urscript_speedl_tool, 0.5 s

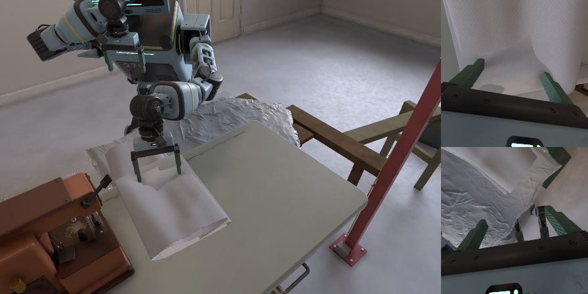R -335 470 971, 0 100 0, -99 0 12, 110. L -186 646 619, 8 95 -30, -96 0 -28, 110. Camera 875, 0 66 75, 100 0 0

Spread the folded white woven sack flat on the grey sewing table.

speedl(in_tool([0.000, 0.000, 0.000, 0.00, 0.00, 0.00]), a=5) # right
rq_move(0) # right
speedl(in_tool([0.018, -0.014, 0.010, 0.01, 0.05, 0.00]), a=5) # left
rq_move(1) # left
